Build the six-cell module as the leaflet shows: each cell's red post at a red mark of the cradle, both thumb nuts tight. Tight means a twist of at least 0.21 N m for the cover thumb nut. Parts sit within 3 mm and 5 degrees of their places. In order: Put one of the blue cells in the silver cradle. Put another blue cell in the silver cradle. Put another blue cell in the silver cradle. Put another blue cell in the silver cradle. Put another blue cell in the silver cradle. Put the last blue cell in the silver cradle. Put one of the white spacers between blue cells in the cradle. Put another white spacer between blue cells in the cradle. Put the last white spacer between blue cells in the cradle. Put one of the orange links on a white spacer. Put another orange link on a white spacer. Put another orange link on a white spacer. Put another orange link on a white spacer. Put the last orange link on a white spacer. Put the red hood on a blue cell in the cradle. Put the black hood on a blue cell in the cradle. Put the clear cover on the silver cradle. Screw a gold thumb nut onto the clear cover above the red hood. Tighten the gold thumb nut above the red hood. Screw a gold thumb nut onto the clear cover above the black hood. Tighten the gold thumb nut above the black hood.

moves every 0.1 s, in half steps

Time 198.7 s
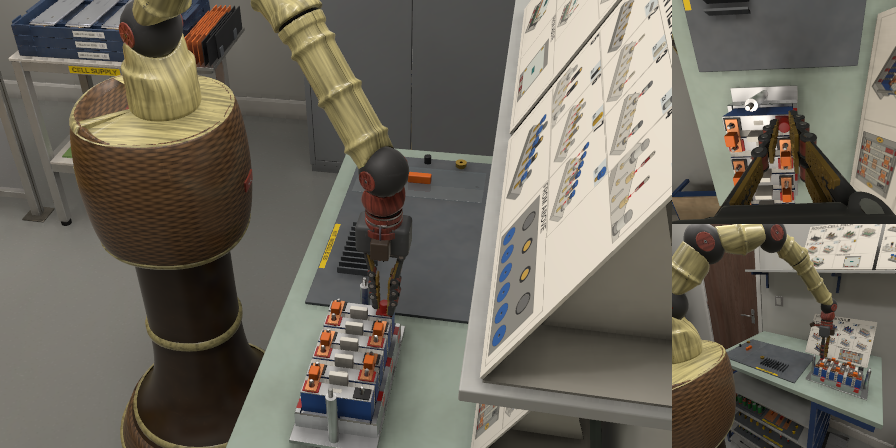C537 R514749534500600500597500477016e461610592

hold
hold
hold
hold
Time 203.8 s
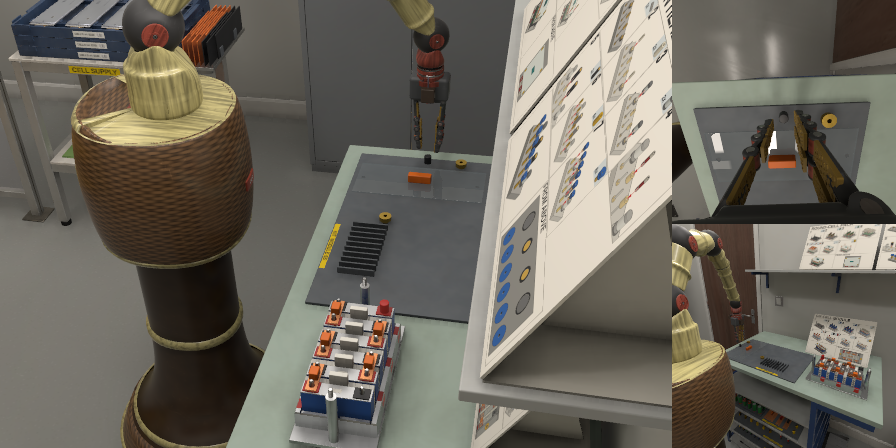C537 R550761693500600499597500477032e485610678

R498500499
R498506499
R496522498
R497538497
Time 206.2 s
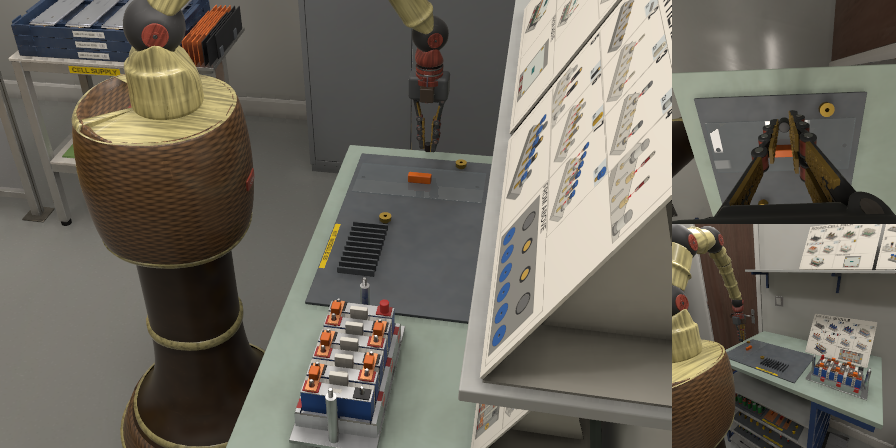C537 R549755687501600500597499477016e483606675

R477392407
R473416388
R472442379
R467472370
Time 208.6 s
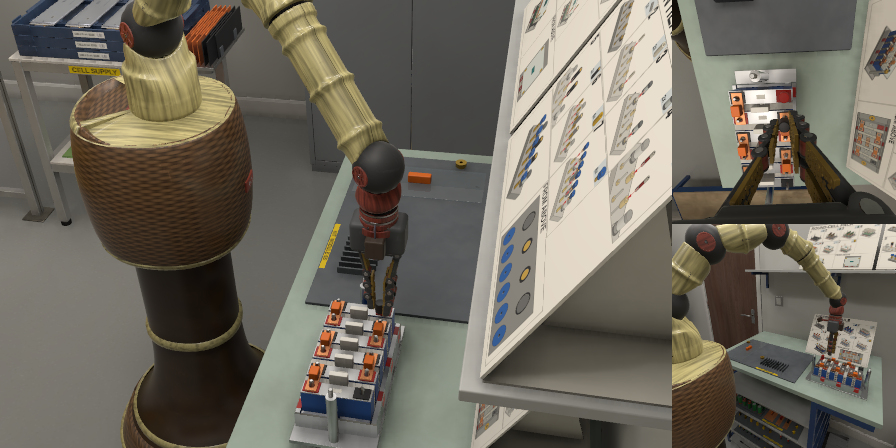C537 R511740521500600501597500477016e457608589

R467496366
R467498366
R469498371
R473498388
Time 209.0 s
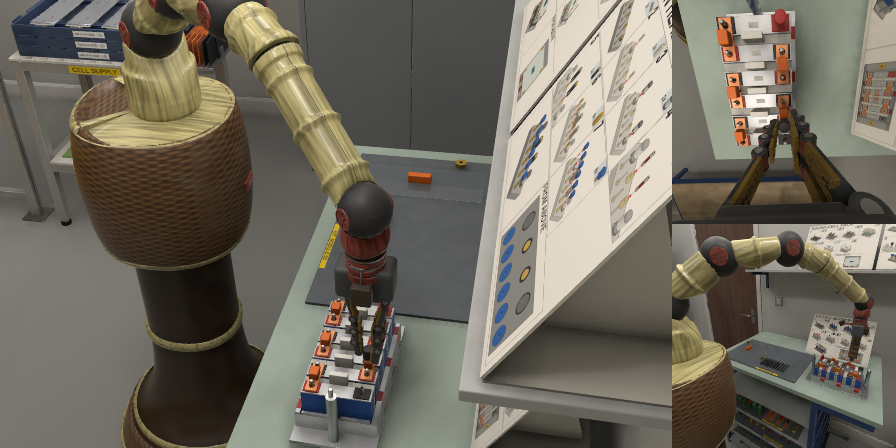C537 R505740493500600501597500477016e454622574

R478498414
R487502451
R494506480
R497510497
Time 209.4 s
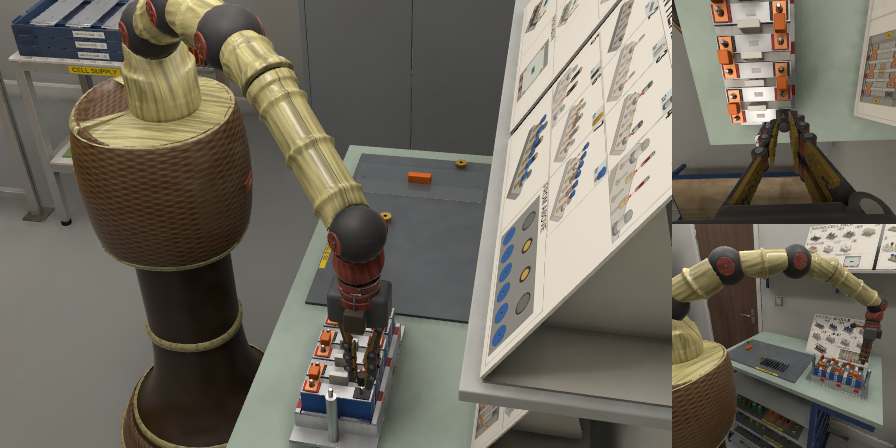C537 R503741483500600500597500477016e453632568

R498512504
hold
hold
R497496503
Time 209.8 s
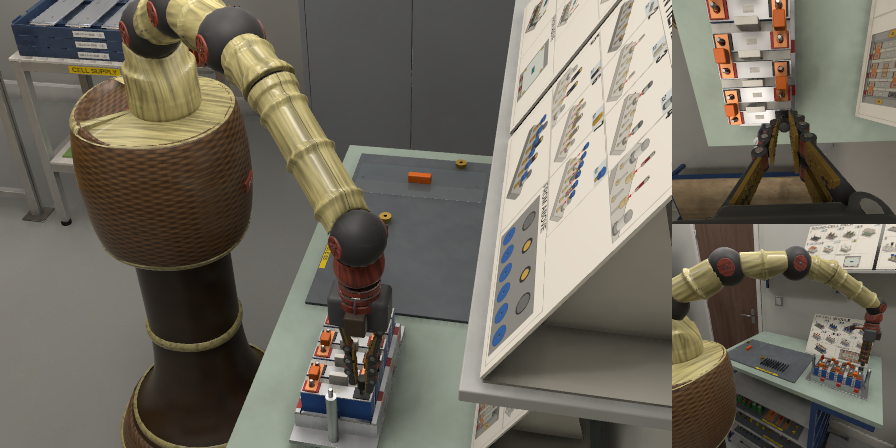C537 R503743483500600499597500477016e453634568

hold
hold
hold
R498494505
R499494508
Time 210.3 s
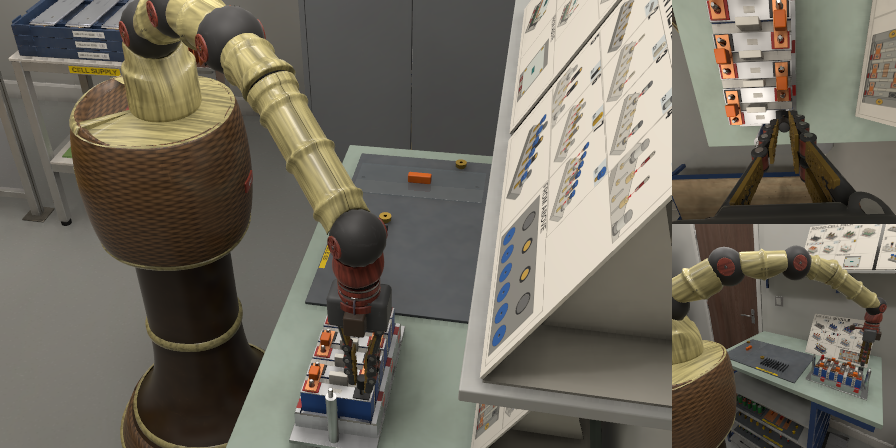C537 R503743483500600500597500477016e453633568

R499494508
hold
hold
hold
R497500503
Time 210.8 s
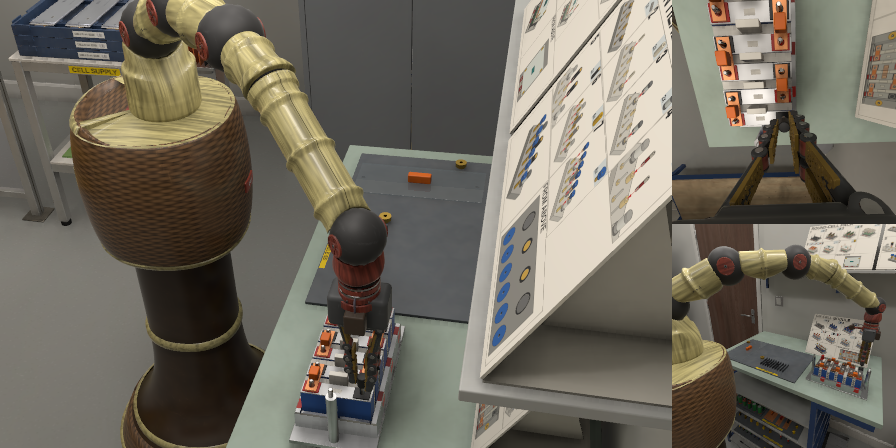C537 R503743484500600500597500477016e453633568

R497506503
R497516503
R498522504
R498520504
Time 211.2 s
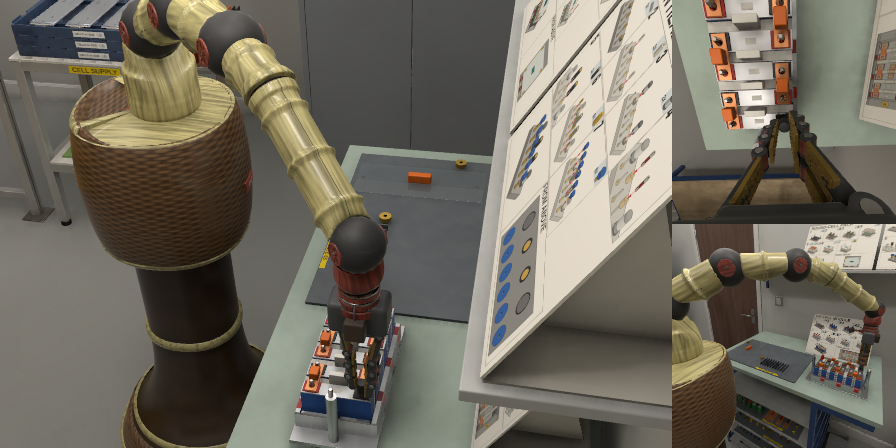C537 R503747484500600500597500477016e453635567

R498512504
hold
R498500504
hold
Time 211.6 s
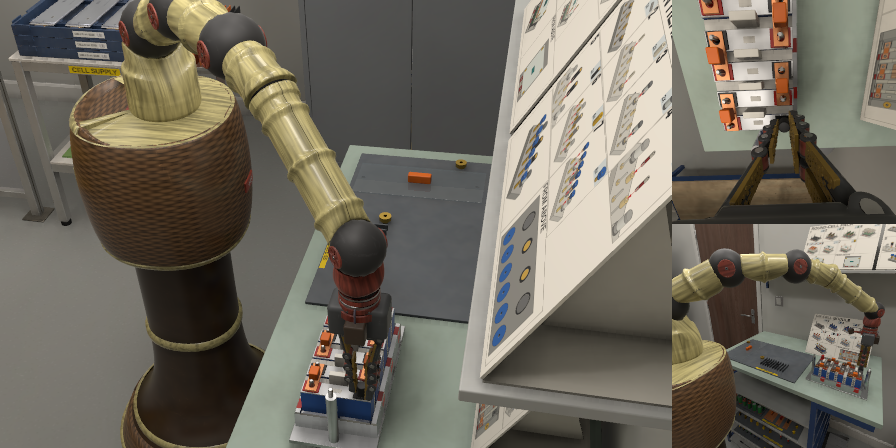C537 R503748484500600499597500477016e453636567

hold
R498500504501500498511
hold
R498500504500500500500
hold
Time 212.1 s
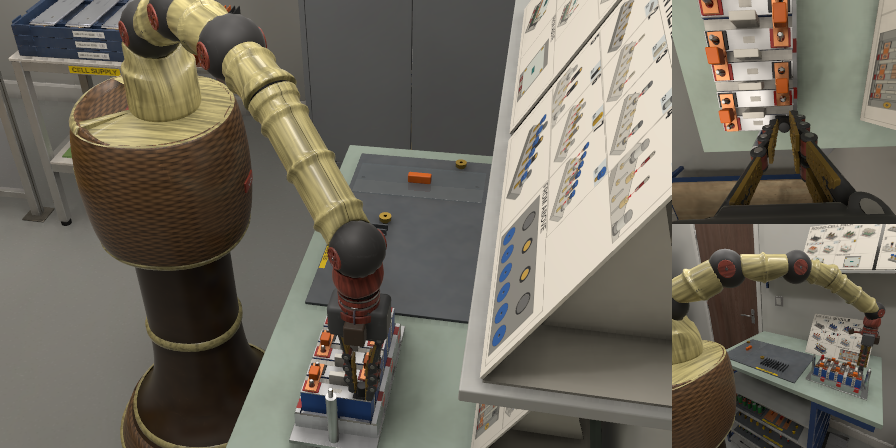C537 R503749484500600500597500477020e453637567

hold
hold
hold
hold
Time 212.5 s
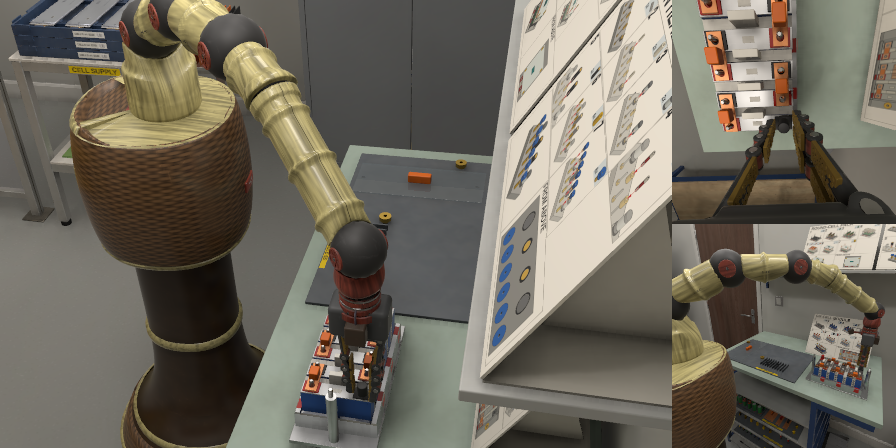C537 R503749484500600500597500477027e453636567

hold
hold
hold
R498480505
R498462510500498500507
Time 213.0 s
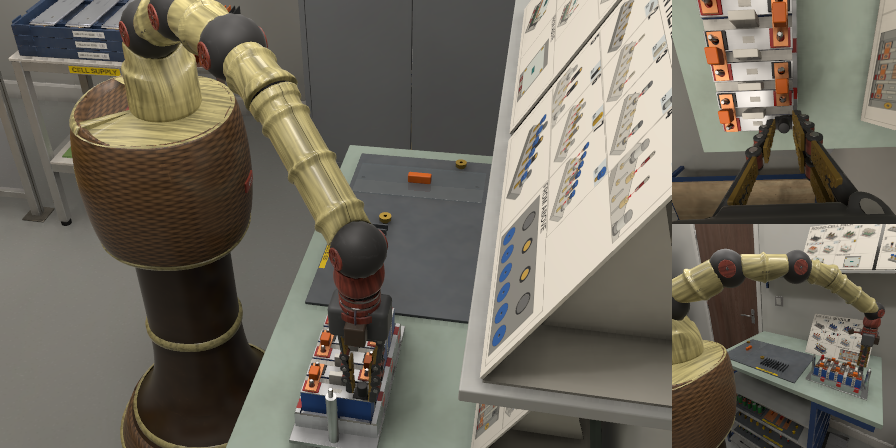C537 R503748484500600500597500477027e453636567

R502438529500494500500
R508428556500488500500
R517442590500480500500
R524470620500472500500
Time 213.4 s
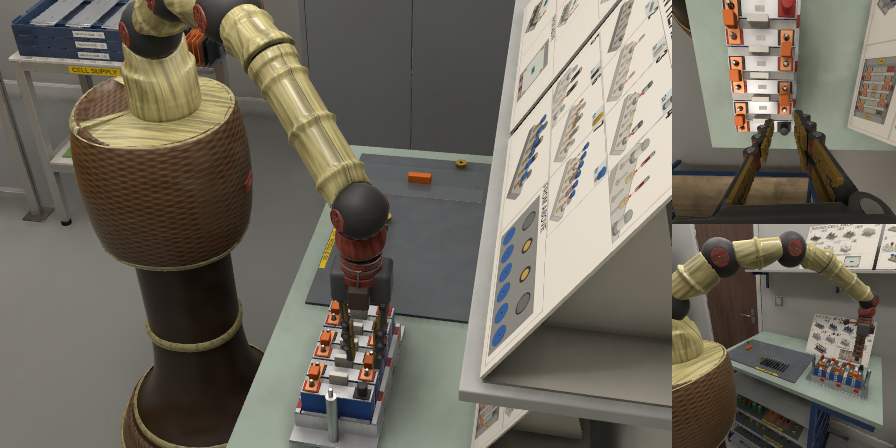C537 R505736494500600499599500486034e453620575

R527492638502468501500
R529496639502466501500
R529496639502466501500
R526496640502466501500
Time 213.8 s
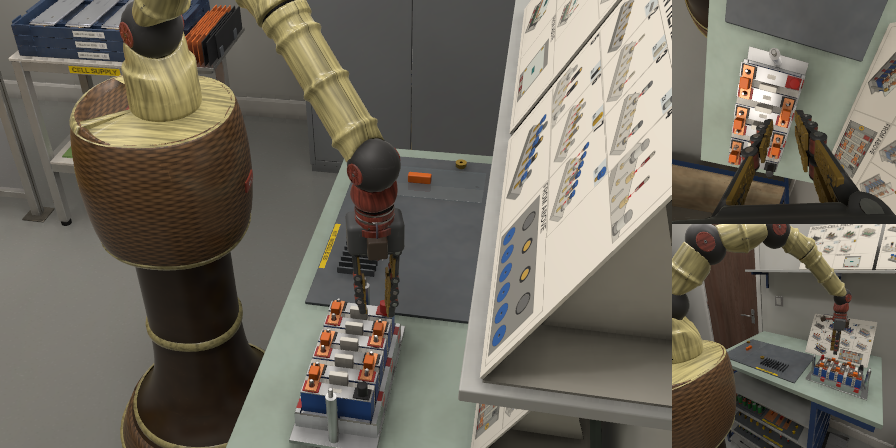C537 R511736522500600499600500509034e456606589

R526494640502466501500
R527496643502466501500
R528496641503468499500
R529496639503468499500
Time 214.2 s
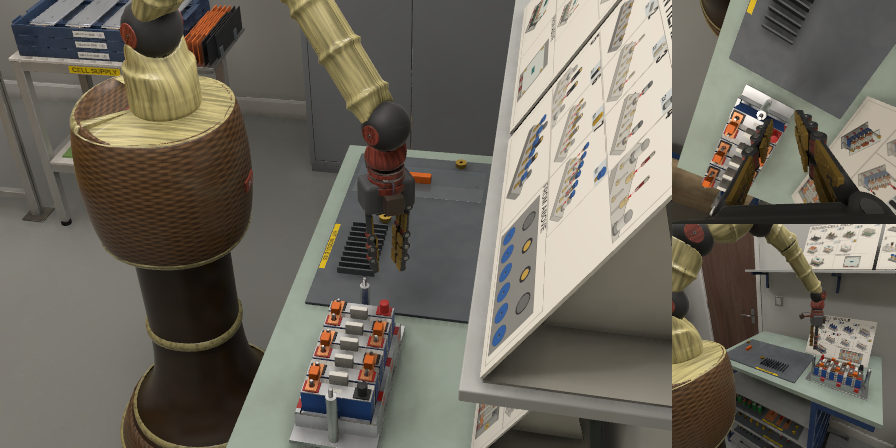C537 R517736551500600499595500533034e458597605

R529496639502466501500
R529496639502466501500
R528496641502466501500
R529496639503468499500
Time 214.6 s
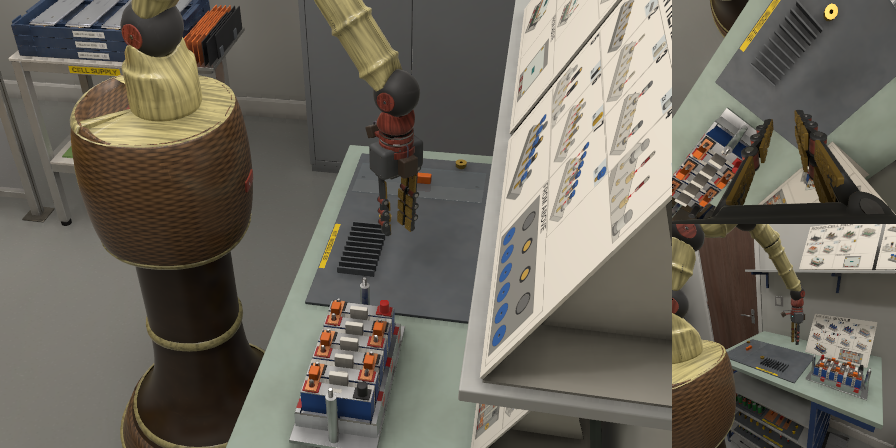C537 R523736579500600498584501554034e461591619

R528496641503466499500
R529496639503466499500
R529496639502466501500
R529498639502468501500
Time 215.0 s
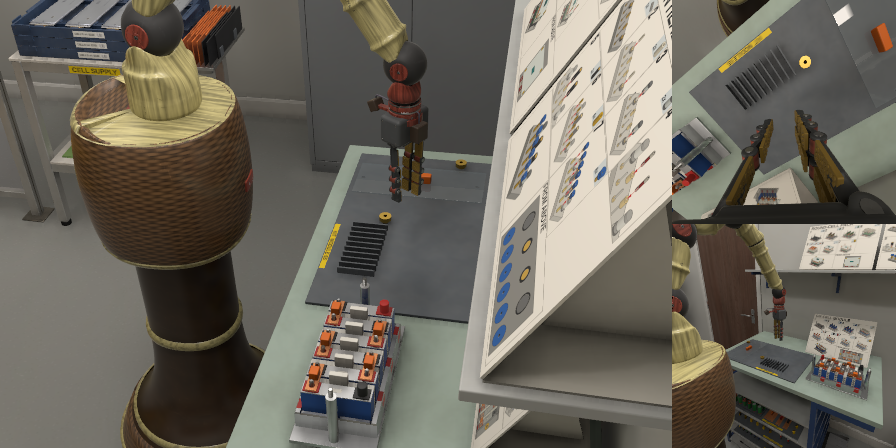C537 R529736608500600499569501573034e464588634

R529498639503468499500
R529498639503466499500
R531496638503466499500
R530500637502468501500
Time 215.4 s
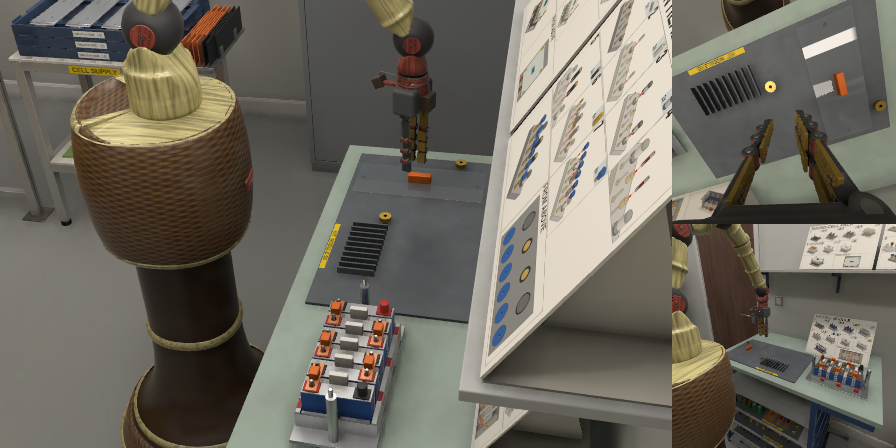C537 R535736637500600498549501587034e467587648

R530514635503468499500
R529534628504468500500
R524560611504472500500
R519576587503480499500
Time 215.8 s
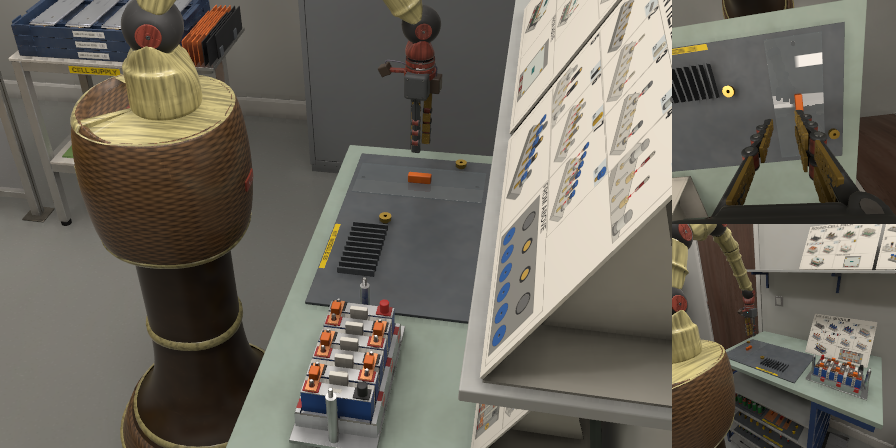C537 R541743663500600499529501596034e474593662

R510580552503488499500
R504570521503494499500
R499548502
R499524497
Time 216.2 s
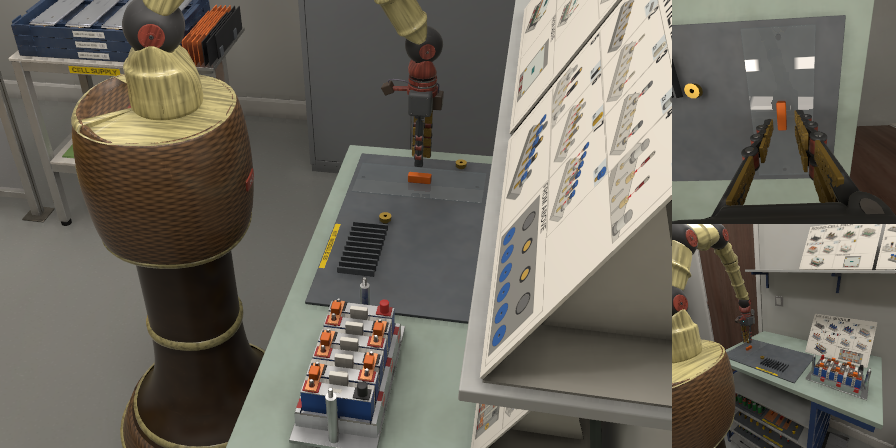C537 R543758671499600499523501597034e481603666

R501506498
R498500499
hold
hold
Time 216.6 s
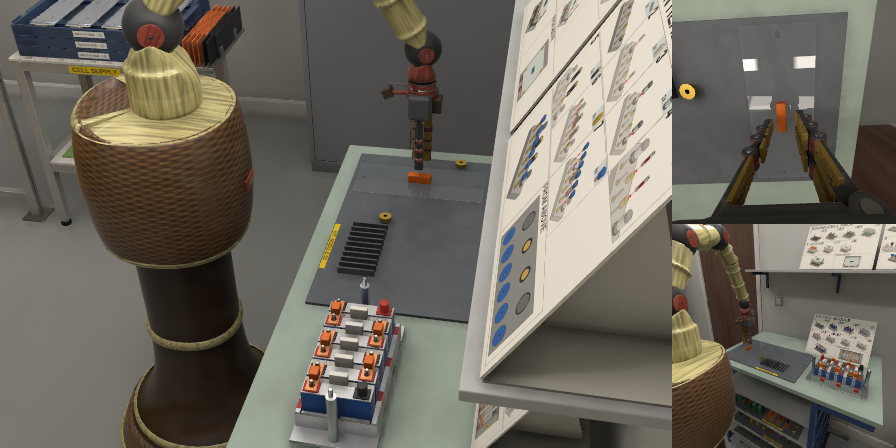C537 R543759671500600500523500597034e482604666

hold
hold
R497496497
R498498495
R499498493
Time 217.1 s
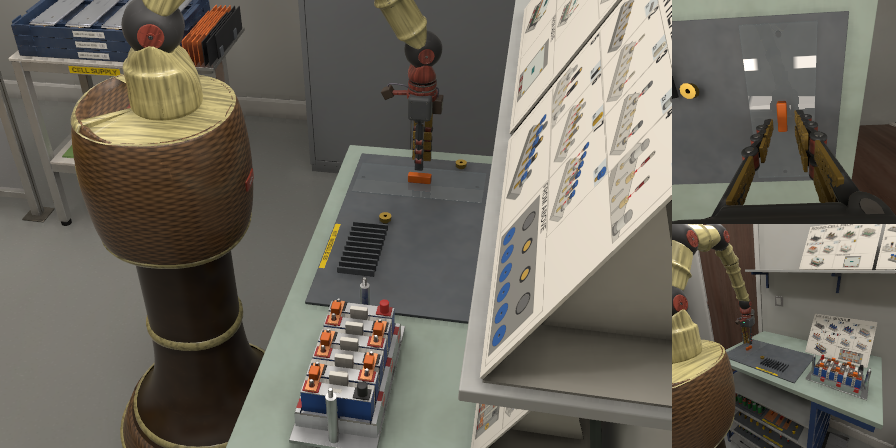C537 R543759670500600500523500597034e482604666

R498498495
hold
hold
R496504498
R495514498
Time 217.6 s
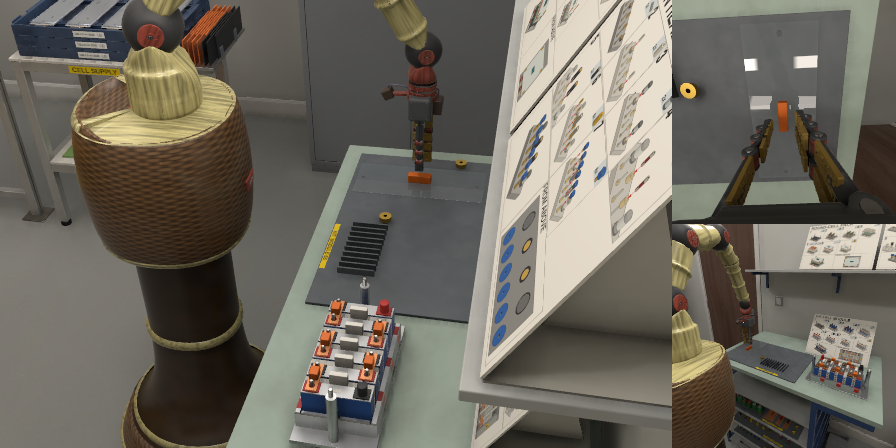C537 R543759670500600500523500597034e482605665

R493532497
R495544498
R495540498
R496526498
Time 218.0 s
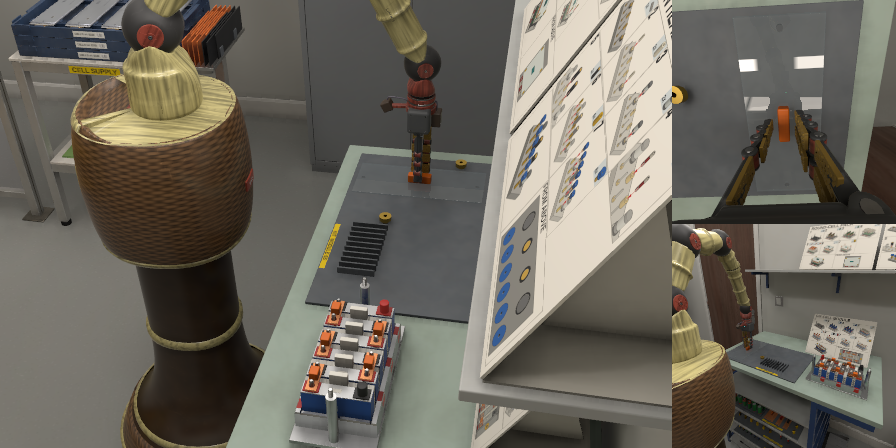C537 R542768670499600500523501597034e485610666

R499508497
R496500498
hold
R496496498501498498466
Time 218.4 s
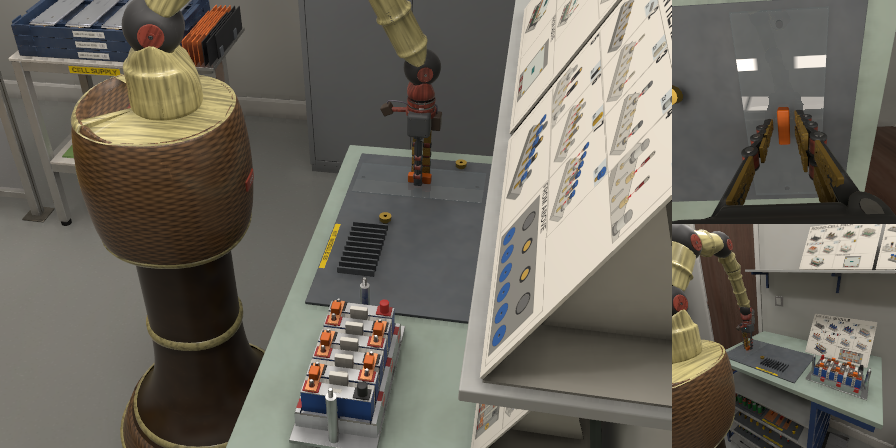C537 R542769670500600500523500597034e486611666

hold
R498498499500500500500
hold
R498496499
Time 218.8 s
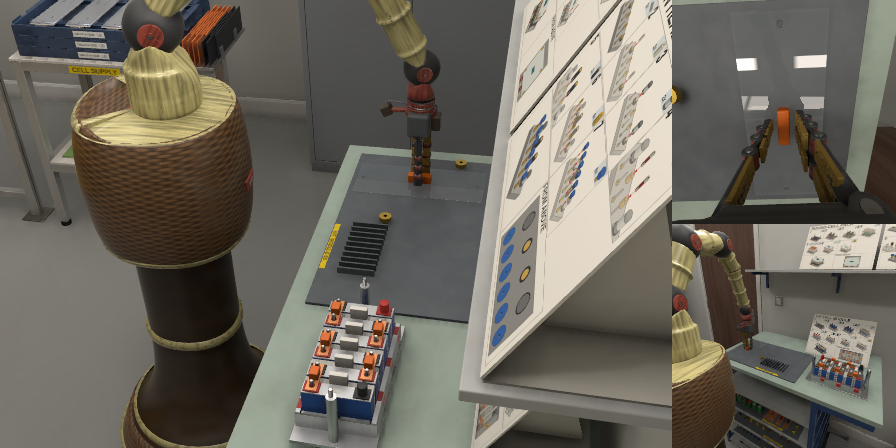C537 R542770670500600500523500597034e486612666

hold
hold
hold
hold
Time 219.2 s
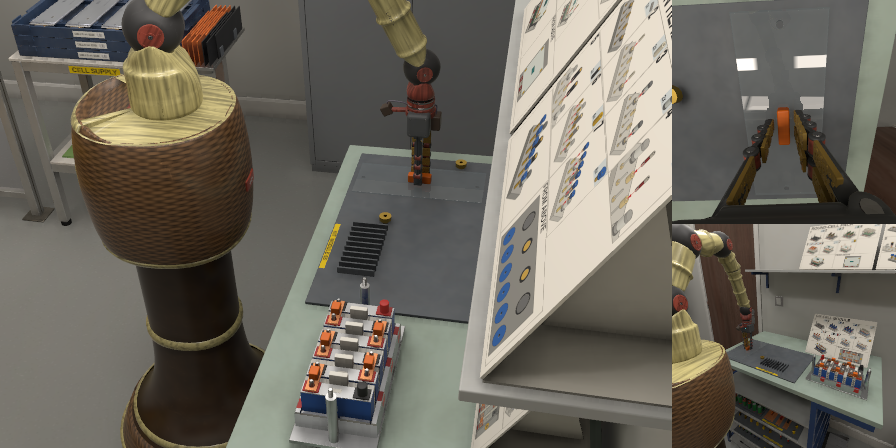C537 R542769670500600500523500597028e486611666

hold
hold
hold
hold
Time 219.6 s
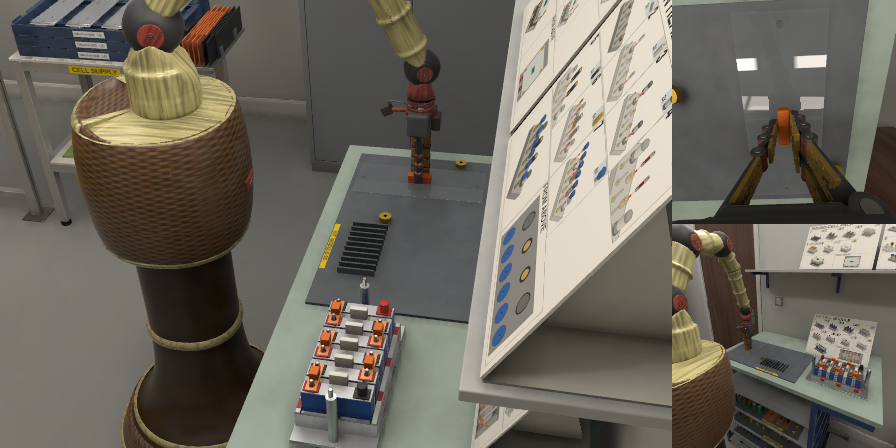C537 R542769670500600500523500597018e486611666

hold
hold
hold
R497484497
R497466492500498500500
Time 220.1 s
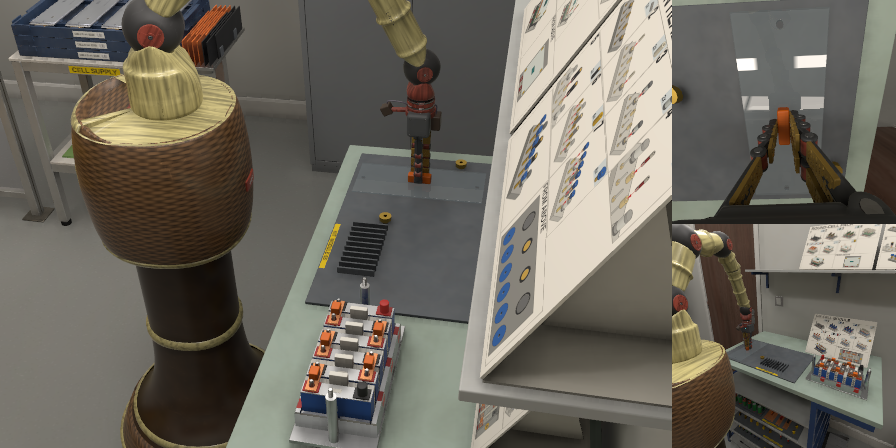C537 R542769670500600500523500597017e486611665

R493430475500494500500
R486398457500488500500
R478382431500482500500
R471384411500476500500
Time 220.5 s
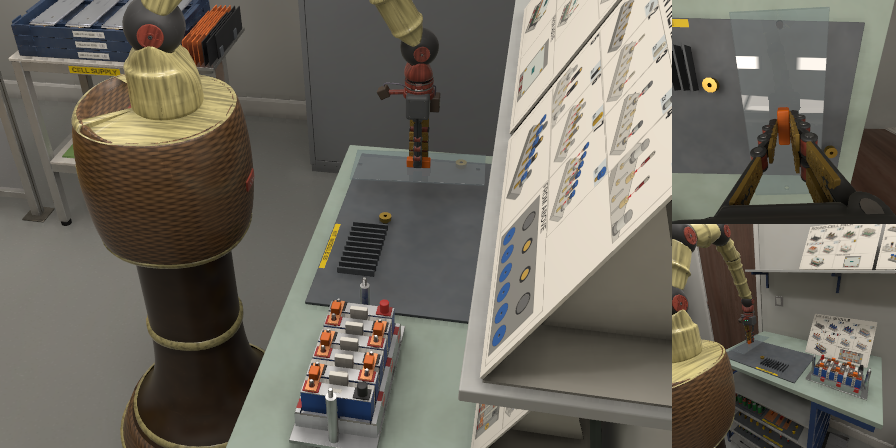C537 R540751662501600500515500599017e477598660

R469398395499472502500
R471412387499468502500
R466442378499466502500
R463468370499464502500
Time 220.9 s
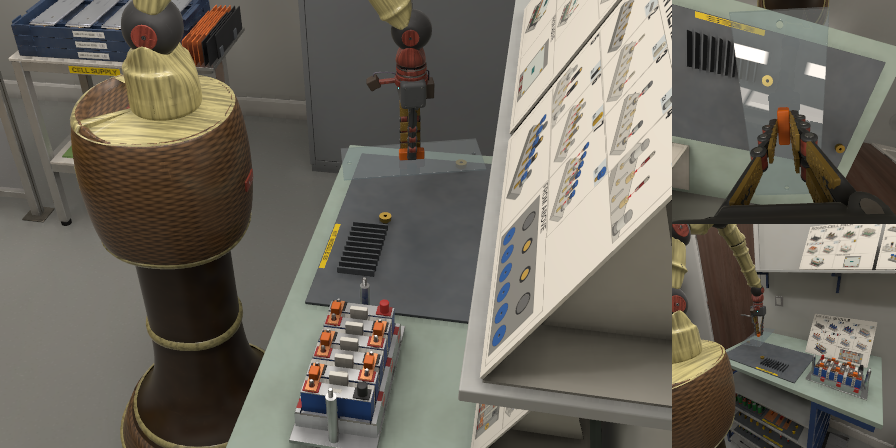C537 R534734639501600500493500600017e465586649

R459488364499462502500
R460492361497462501500
R459496360497460501500
R459496360497460501500
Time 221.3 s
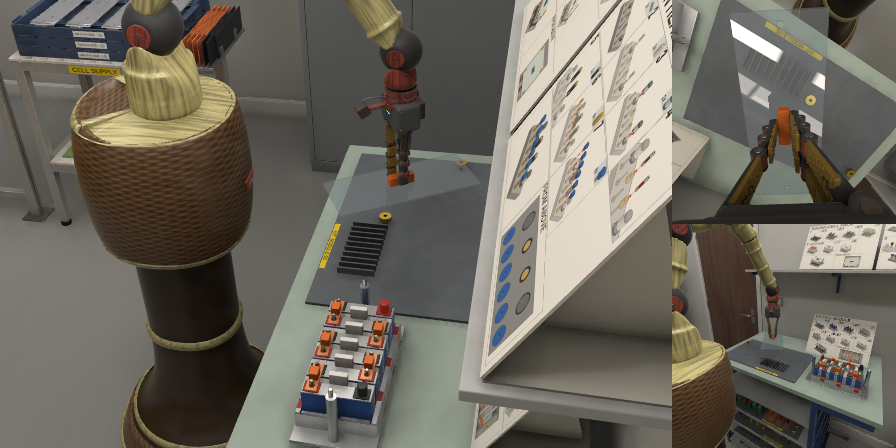C537 R526733611500600501466500594017e461585635

R459496360498462499500
R460496362498462499500
R457496363497460501500
R460496362497460501500
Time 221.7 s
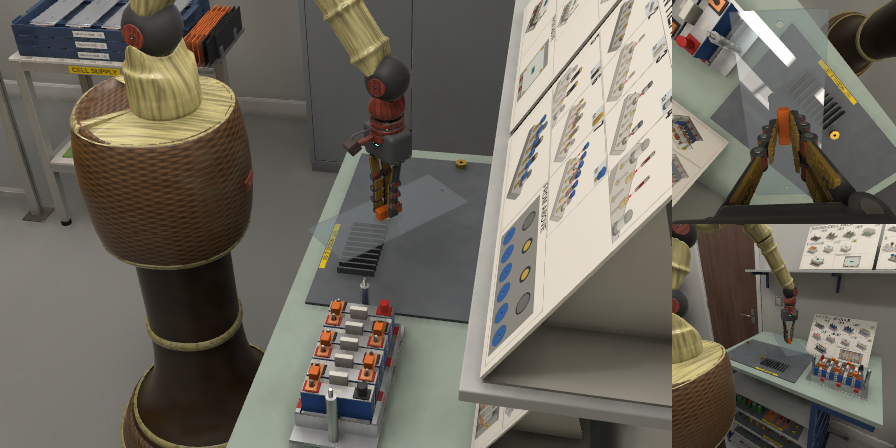C537 R518733583500600501441500581017e457587621

R460498362497462501500
R460498362498462499500
R460496362498460499500
R457496363497460501500
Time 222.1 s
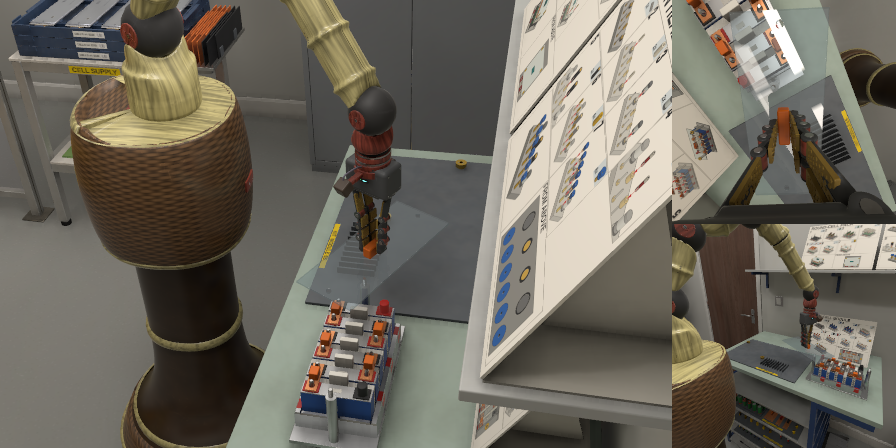C537 R510733554500600501421500561017e454592606

R460496362497462501500
R459496364498462499500
R462496368498462499500
R462496377498464499500
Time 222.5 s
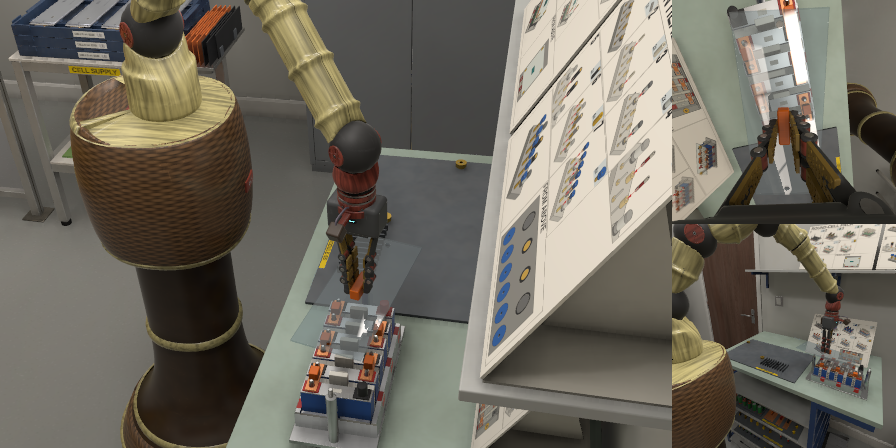C537 R502733526500600501407500537017e451600592

R470496404496472500500
R478496436496482500500
R489500471497490501500
R495502491498496499500
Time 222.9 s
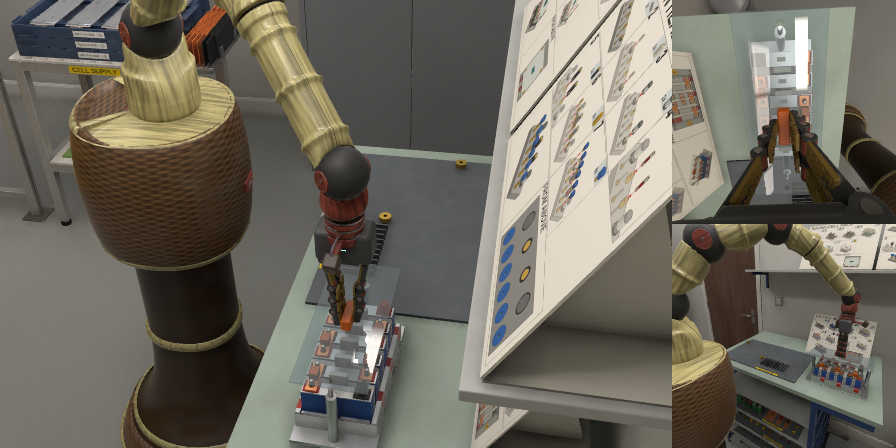C537 R498734511500600500403500523017e449606584

R499506502
R499506502
hold
hold
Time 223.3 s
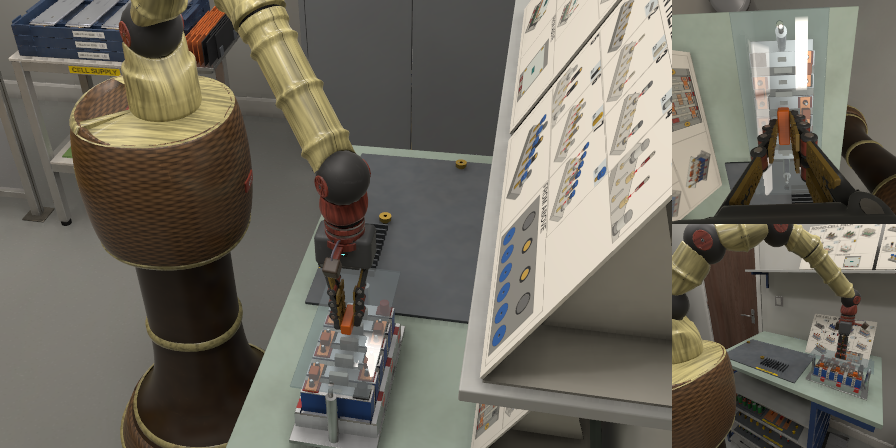C537 R498736511500600500403500523017e449607583

R497494501
hold
hold
hold
R500494504
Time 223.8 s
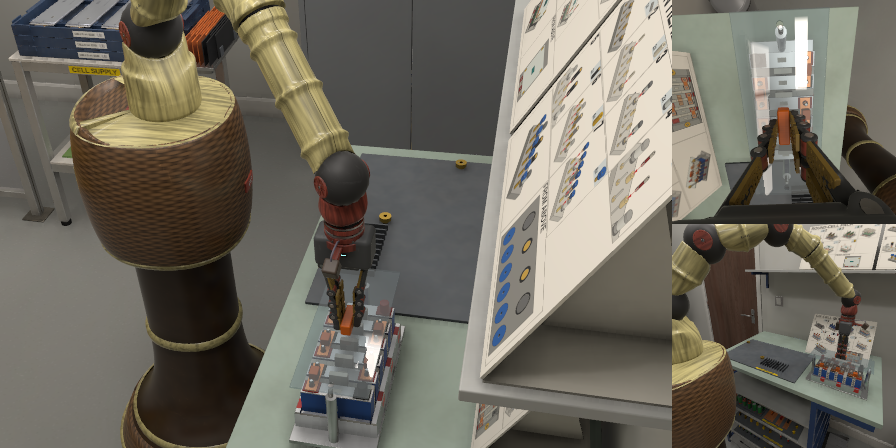C537 R498736511500600500403500523017e449607583

R499494508
hold
hold
hold
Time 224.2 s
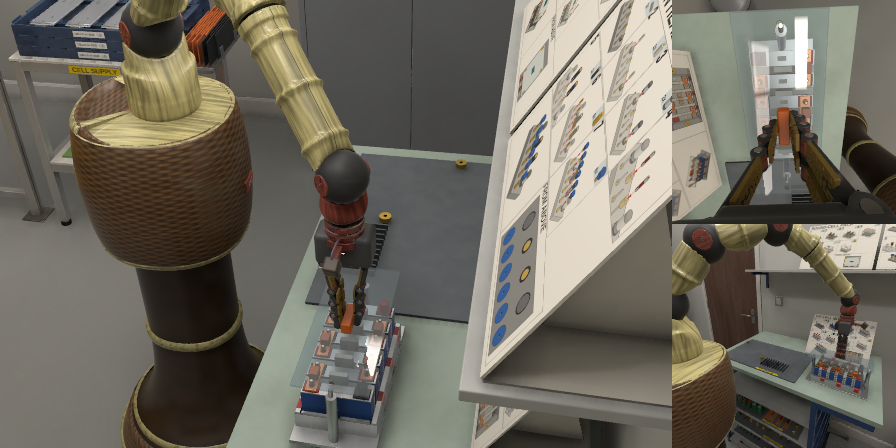C537 R498736511500600500403500523017e449607584

hold
R498500499
R496502498
R496504498
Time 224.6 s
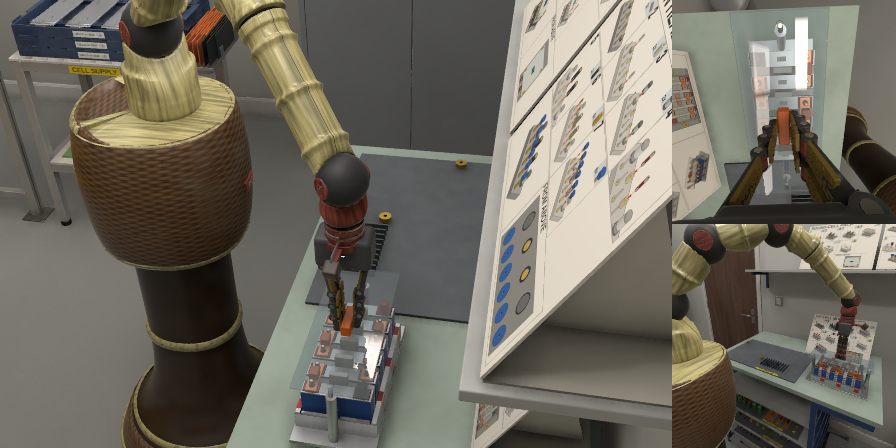C537 R498737511500600500403500523017e449608583

R498502499
R499502502
R501500503
R500498504
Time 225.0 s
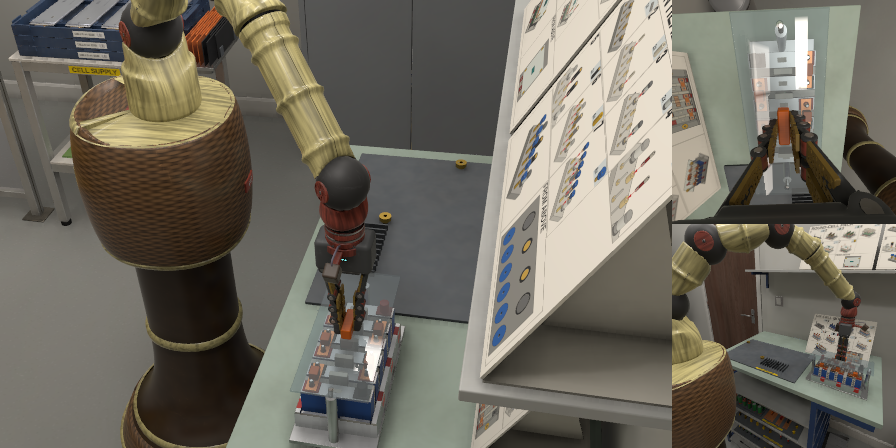C537 R498738510500600500403500523017e450608583

R498498505
hold
R496498505
R495496502
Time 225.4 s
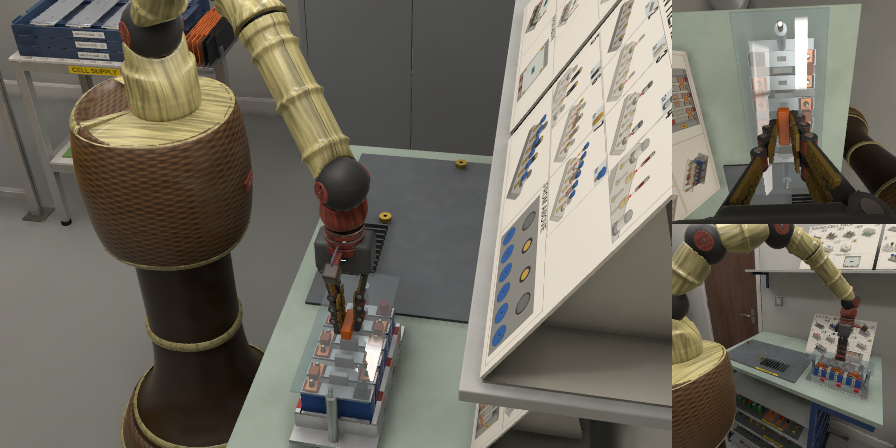C537 R498739511500600500403500523017e450609583

R496496500
R496496500
R498496499
R500498500
